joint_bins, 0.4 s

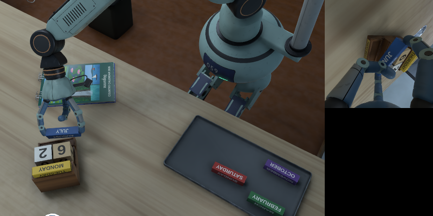R joints 26 43 72 51 58 -94, 621 -146 76, 37 48 -80, 66 47 59, 83, tips 0 23 108, 56 29 148, -56 29 148. Torso joints 155. Base. Camera 849 446 967, -43 -39 -82, -67 75 0

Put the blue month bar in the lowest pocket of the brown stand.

133 154 94 139 136 80 123 128 128 128 128 128 128 128 128 128 128 128 128 128
